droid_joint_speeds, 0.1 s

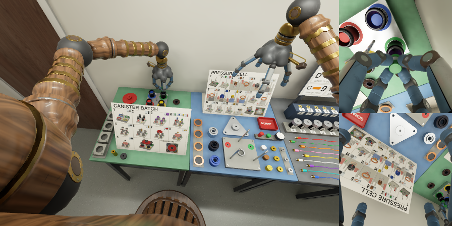R joints 36 73 -63 90 72 -116 -43, 751 -215 1235, 0 0 -100, 0 100 0, 195, tips 0 -110 179, 109 0 179, 0 109 179, -109 0 179. L joints 39 85 -111 74 91 -69 -115, 793 292 977, 0 0 -100, 88 48 0, 19, tips 0 19 178, 19 0 179, 0 -20 179, -19 0 179. Torso joints 487. Base. Camera 110 23 1720, 54 18 -82, 31 -95 0

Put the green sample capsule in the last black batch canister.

[0.00, 0.00, 0.00, -0.01, 0.00, 0.01, -0.01, 0.00, 0.000, 0.000, 0.000, 0.000, 0.000, 0.000, 0.000, 0.000, 0.000, 0.000, 0.000, 0.000, -0.01, -0.01, 0.00, -0.02, 0.00, 0.00, -0.01, 0.98, 0.000, 0.000, 0.000, 0.000, 0.000, 0.000, 0.000, 0.000, 0.000, 0.000, 0.000, 0.000, 0.001, 0.000, 0.000, 0.00]
